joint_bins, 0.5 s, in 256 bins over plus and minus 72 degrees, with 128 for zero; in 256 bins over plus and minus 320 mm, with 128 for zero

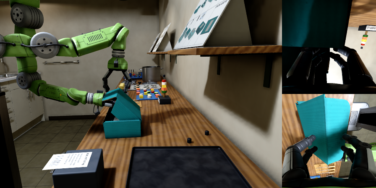R joints -24 18 58 30 60 -144 -99, 539 16 199, -10 0 -99, -99 0 10, 70, tips 18 -42 146, 18 43 147, -18 43 146, -18 -43 146. L joints -21 -18 3 95 -82 -28 12, 550 124 109, 99 5 -16, -6 100 -3, 0, tips 18 6 146, 18 -7 145, -18 -7 146, -18 5 146. Torso joints 800. Base. Camera 620 -866 361, 4 98 -21, 100 -5 -3

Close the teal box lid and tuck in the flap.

127 126 125 132 124 132 125 78 128 134 127 128 120 127 128 121 127 128 135 127 128 128 128 128 128 128 128 0 128 128 128 128 128 128 128 128 128 128 128 128 128 128 128 128
